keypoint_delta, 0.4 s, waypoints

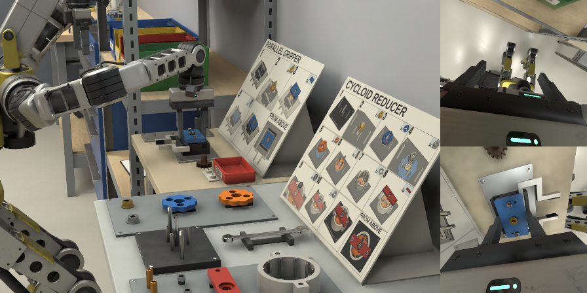R -78 532 1854, 0 100 0, -97 0 -25, 49. L -422 361 2205, 0 100 0, 38 0 -92, 110. Base. Camera 584, 0 29 96, 100 1 0

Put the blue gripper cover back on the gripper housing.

R500504500491501498510501503 L500500500 B500500500
